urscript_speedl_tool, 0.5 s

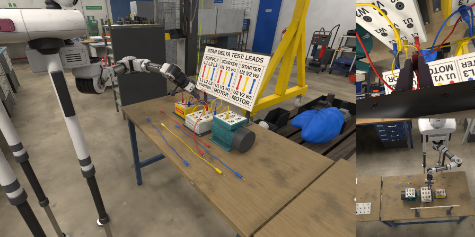R 107 419 1057, 60 74 29, -45 1 89, 11. Base. Camera 610, 0 47 88, 100 1 0

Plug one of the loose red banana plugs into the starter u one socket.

speedl(in_tool([-0.009, -0.002, 0.030, 0.00, 0.00, 0.00]), a=5)
rq_move(255)
set_base([0.000, 0.000, 0.000])
